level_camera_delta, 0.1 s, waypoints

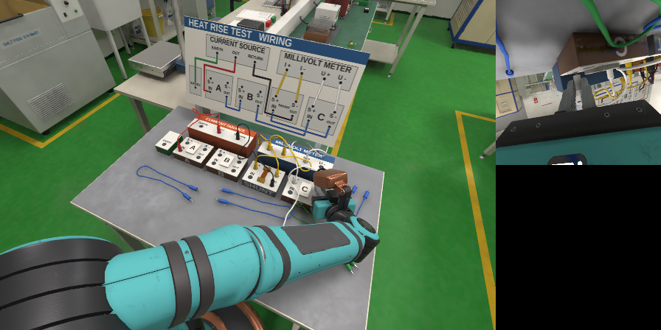R 244 623 433, -8 40 91, -100 0 -8, 12. Camera 1484, 1 76 65, 100 -2 0

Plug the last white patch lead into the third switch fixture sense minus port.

R500514500498500500489
